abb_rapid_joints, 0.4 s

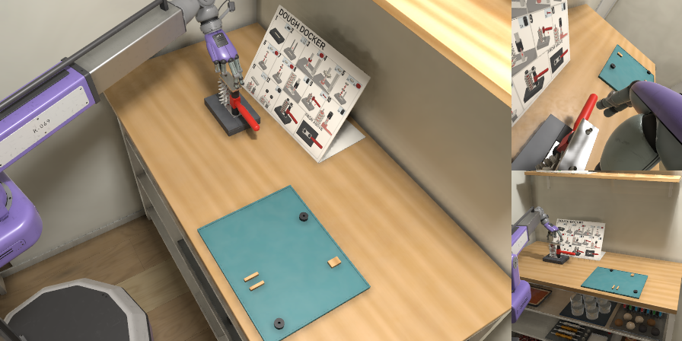R joints -4 94 293 -37 -102 104, 815 -54 177, 4 -2 -100, -25 -97 1, 93, tips 14 -10 122, 24 104 119, 6 104 123, -8 31 78, -18 32 70. Torso joints 708. Base. Camera 29 -940 1172, 45 44 -78, 70 -71 0
MoveAbsJ [-4.4,93.6,292.7,-36.7,-102.4,104.4], vmax, fine, tool0;
g_MoveTo 93.1;
Set_thumb [14.5,-10.4,122.0];
Set_index [24.1,103.6,119.1];
Set_middle [6.1,104.5,123.1];
Set_ring [-8.5,31.3,78.1];
Set_little [-18.1,32.0,70.1];
Set_torso [708.1];
Set_base [0.0,0.0,0.0];

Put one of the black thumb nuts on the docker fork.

MoveAbsJ [0.4,94.5,267.9,-37.4,-99.5,98.7], vmax, fine, tool0;
Set_thumb [14.6,-10.4,122.1];
Set_index [24.0,103.7,119.0];
Set_middle [6.0,104.0,123.0];
Set_ring [-8.5,31.2,77.8];
Set_little [-17.5,32.9,69.8];
